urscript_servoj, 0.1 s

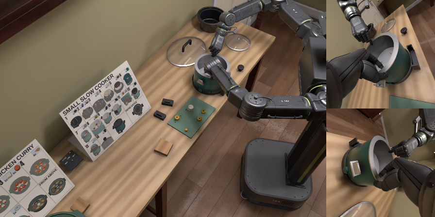R joints 102 58 -108 96 122 -47 -77, 556 -207 141, 38 2 -93, -6 100 -1, 3, tips 15 27 104, 14 49 105, 6 38 53, -9 36 47, -18 35 43. L joints 97 21 -101 80 118 -50 -37, 546 -36 141, 3 -1 -100, -7 100 -1, 4, tips 15 -26 104, 15 -48 106, 6 -38 53, -9 -36 47, -18 -35 42. Torso joints 732. Base. Camera 568 1144 1399, 12 -59 -80, -98 -19 0
servoj([1.7781, 1.0087, -1.8813, 1.6761, 2.1369, -0.8190, -1.3380]) # right
rq_move(244) # right
set_thumb([0.015, 0.027, 0.104]) # right
set_index([0.014, 0.049, 0.105]) # right
set_middle([0.006, 0.038, 0.053]) # right
set_ring([-0.009, 0.036, 0.047]) # right
set_little([-0.018, 0.035, 0.043]) # right
servoj([1.6928, 0.3674, -1.7641, 1.4027, 2.0566, -0.8661, -0.6482]) # left
rq_move(243) # left
set_thumb([0.015, -0.026, 0.104]) # left
set_index([0.015, -0.048, 0.106]) # left
set_middle([0.006, -0.038, 0.053]) # left
set_ring([-0.009, -0.036, 0.047]) # left
set_little([-0.018, -0.035, 0.042]) # left
set_torso([0.732])
set_base([0.000, 0.000, 0.0000])

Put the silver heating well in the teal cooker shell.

servoj([1.7794, 1.0077, -1.8816, 1.6744, 2.1360, -0.8211, -1.3365]) # right
rq_move(239) # right
set_thumb([0.014, 0.026, 0.105]) # right
set_index([0.013, 0.050, 0.105]) # right
set_middle([0.005, 0.038, 0.053]) # right
set_ring([-0.008, 0.036, 0.047]) # right
set_little([-0.018, 0.034, 0.043]) # right
servoj([1.6943, 0.3662, -1.7648, 1.4014, 2.0561, -0.8687, -0.6465]) # left
rq_move(238) # left
set_thumb([0.015, -0.025, 0.105]) # left
set_index([0.015, -0.049, 0.106]) # left
